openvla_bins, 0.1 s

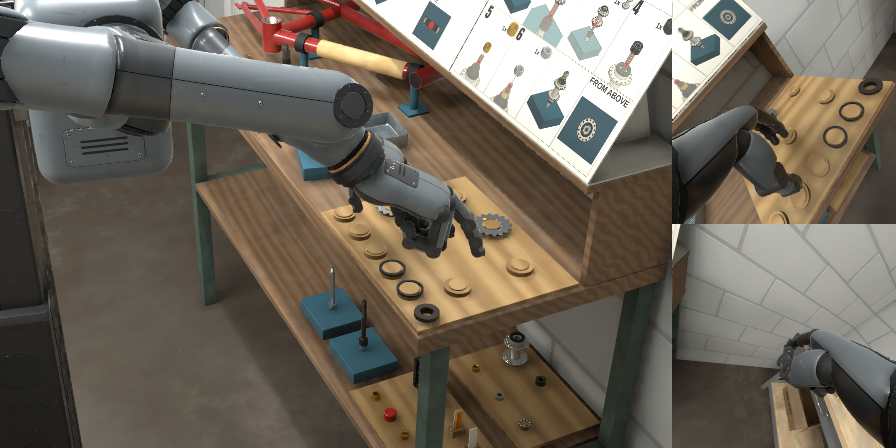R 96 35 1260, 9 83 55, 99 -1 -15, 0, tips 35 77 95, 30 110 121, 6 40 65, -13 38 60. L 73 -32 1848, -1 82 57, -100 1 -3, 60, tips 17 -11 123, 27 -88 125, 6 -86 125, -13 -40 66. Base. Camera 1094, 0 -83 -56

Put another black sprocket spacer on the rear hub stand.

128 128 128 128 128 128 0 128 128 128 128 128 128 128 128 128 128 128 128 132 140 121 128 131 131 155 128 132 128 128 128 128 128 127 128 128 128 129 128 128 128
